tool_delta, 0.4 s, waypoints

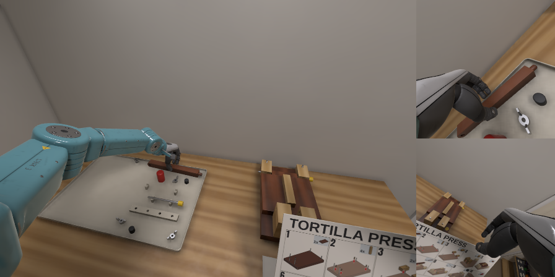R 354 203 152, 0 100 0, 47 0 89, 7, tips 15 31 124, 15 63 125, 7 44 74. L -151 572 628, 0 100 0, -30 0 -95, 33, tips 15 -23 124, 23 -71 125, 6 -71 125. Base. Head 28 35. Camera 607, 0 57 82, 100 0 0

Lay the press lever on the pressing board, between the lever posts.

R500500500500500500501i500500500m500500500 L501500505500500500490t500495500i500505500m500505500
